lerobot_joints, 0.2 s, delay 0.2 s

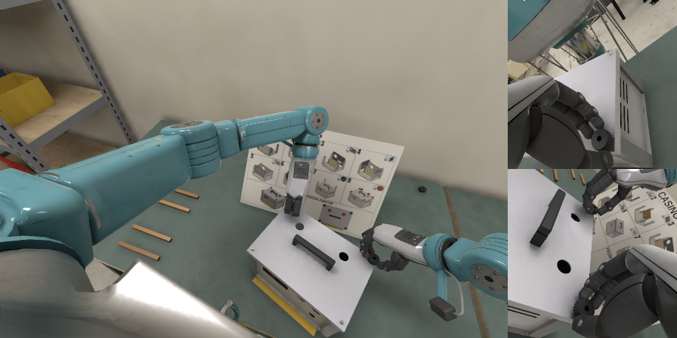R joints 38 44 -56 116 54 -61 0, 396 -110 1007, 0 0 -100, 54 84 0, 17, tips 14 30 124, 24 62 125, 6 63 125. L joints 67 12 -71 51 94 -104 -121, 443 110 1007, 0 0 -100, 94 35 0, 25, tips 13 -26 124, 23 -67 125, 5 -66 125. Torso joints 460. Base. Head 28 48. Camera 97 37 1516, 59 32 -74, 47 -88 0
{"right_j1.pos": 38.5, "right_j2.pos": 43.5, "right_j3.pos": -56.1, "right_j4.pos": 115.6, "right_j5.pos": 53.7, "right_j6.pos": -60.6, "right_j7.pos": 0.4, "right_grip.pos": 18, "right_thumb_x.pos": 14.4, "right_thumb_y.pos": 30.5, "right_thumb_z.pos": 124.3, "right_index_x.pos": 24.2, "right_index_y.pos": 62.3, "right_index_z.pos": 124.7, "right_middle_x.pos": 6.2, "right_middle_y.pos": 62.8, "right_middle_z.pos": 124.7, "left_j1.pos": 67.1, "left_j2.pos": 11.9, "left_j3.pos": -71.2, "left_j4.pos": 51.3, "left_j5.pos": 94.2, "left_j6.pos": -104.5, "left_j7.pos": -120.5, "left_grip.pos": 26, "left_thumb_x.pos": 13.0, "left_thumb_y.pos": -26.1, "left_thumb_z.pos": 124.1, "left_index_x.pos": 23.3, "left_index_y.pos": -67.2, "left_index_z.pos": 125.1, "left_middle_x.pos": 5.5, "left_middle_y.pos": -65.5, "left_middle_z.pos": 124.5, "t1.pos": 459.7, "forward.pos": 0.0, "left.pos": 0.0, "turn_left.pos": 0.0, "pan.pos": 28.2, "tilt.pos": 47.6}

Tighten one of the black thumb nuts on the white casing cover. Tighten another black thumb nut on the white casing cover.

{"right_j1.pos": 38.5, "right_j2.pos": 43.6, "right_j3.pos": -56.0, "right_j4.pos": 115.7, "right_j5.pos": 53.9, "right_j6.pos": -60.7, "right_j7.pos": 0.3, "right_grip.pos": 2, "right_thumb_x.pos": 13.5, "right_thumb_y.pos": 43.9, "right_thumb_z.pos": 120.0, "right_index_x.pos": 22.8, "right_index_y.pos": 55.6, "right_index_z.pos": 122.9, "right_middle_x.pos": 6.3, "right_middle_y.pos": 56.9, "right_middle_z.pos": 122.6, "left_j1.pos": 58.5, "left_j2.pos": 26.9, "left_j3.pos": -63.5, "left_j4.pos": 74.0, "left_j5.pos": 94.9, "left_j6.pos": -82.6, "left_j7.pos": -79.3, "left_grip.pos": 29, "left_thumb_x.pos": 14.8, "left_thumb_y.pos": -25.2, "left_thumb_z.pos": 124.2, "left_index_x.pos": 23.3, "left_index_y.pos": -68.2, "left_index_z.pos": 125.1, "left_middle_x.pos": 6.2, "left_middle_y.pos": -68.2, "left_middle_z.pos": 124.9, "t1.pos": 459.2, "forward.pos": 0.0, "left.pos": 0.2, "turn_left.pos": 0.0, "pan.pos": 28.1, "tilt.pos": 47.6}
